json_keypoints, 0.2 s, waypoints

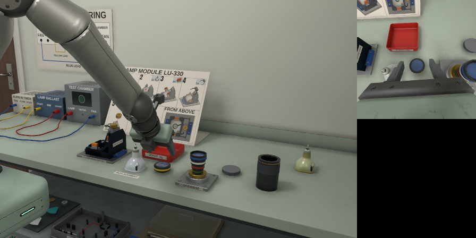R 339 434 71, -8 68 -73, 99 11 -1, 64. Base. Camera 775 -348 405, -42 87 -26, 90 44 2
{"arm": {"points": [348.1, 353.2, 159.2, 296.9, 429.8, 71.6, 380.3, 439.0, 71.1]}, "base": [0.0, 0.0, 0.000]}

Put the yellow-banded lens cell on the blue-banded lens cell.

{"arm": {"points": [347.5, 353.3, 152.4, 296.5, 430.0, 64.8, 379.8, 439.1, 64.4]}, "base": [-0.1, 0.0, 0.000]}
